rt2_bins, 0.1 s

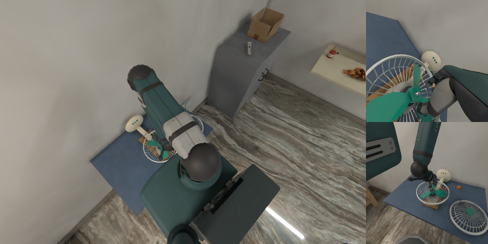R 386 -36 153, 5 -23 -97, 98 18 1, 28, tips 14 17 124, 15 76 126, 6 43 74. Base. Camera -10 129 1097, 38 -34 -86, -66 -75 0

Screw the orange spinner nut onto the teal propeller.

0 135 125 132 129 128 125 181 128 128 128 128 128 128 128 128 128 128 128 128
